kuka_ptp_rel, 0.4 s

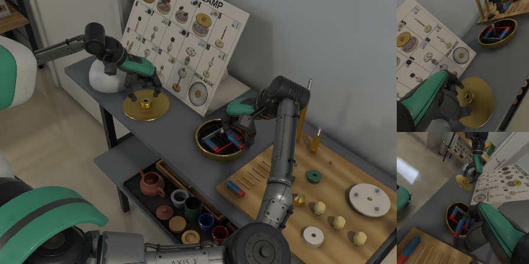R joints 81 45 -58 79 102 -82 -51, 576 -176 66, -1 0 -100, 15 99 0, 28, tips 15 16 125, 15 75 125, 6 44 65, -10 40 59, -21 40 53. L joints 64 45 -48 103 60 -71 12, 577 143 25, 0 0 -100, -85 53 0, 29, tips 15 -17 124, 15 -77 125, 6 -44 75, -10 -40 66, -21 -39 59. Torso joints 196. Base. Camera -13 -540 770, 55 45 -71, 64 -77 1

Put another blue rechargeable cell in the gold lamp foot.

R: PTP_REL {A1 2.91, A2 -10.86, A3 -1.53, A4 -10.42, A5 -3.97, A6 1.61, A7 1.53}
R: GRIP(13.7)
R: SET_middle({middle_x 0.0, middle_y 1.0, middle_z -1.4})
R: SET_ring({ring_x -0.9, ring_y 0.6, ring_z -0.2})
R: SET_little({little_x -0.4, little_y 1.0, little_z -0.7})
L: PTP_REL {A1 0.04, A2 -0.08, A3 -0.04, A4 -0.04, A5 -0.05, A6 -0.04, A7 0.03}
